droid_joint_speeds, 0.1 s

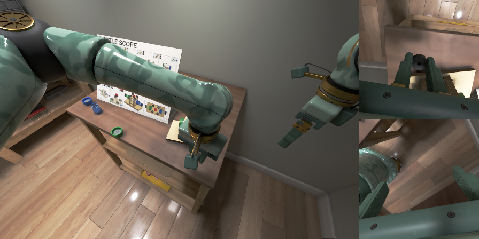R joints 127 67 -102 121 137 -111 51, 453 -298 925, 1 1 -100, 63 -78 0, 108. L joints 120 4 -106 107 124 -86 92, 410 -40 845, 1 0 -100, 53 85 1, 22. Torso joints 190. Base. Head 3 48. Camera 215 4 1220, 67 3 -74, 5 -100 0

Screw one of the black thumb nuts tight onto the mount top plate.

[-0.01, -0.01, 0.00, -0.01, -0.01, 0.01, 0.00, 0.02, 0.32, -0.64, 0.02, -0.57, 0.45, 0.10, 1.15, 1.00, 0.002, 0.000, 0.000, 0.00, 0.00, 0.00]
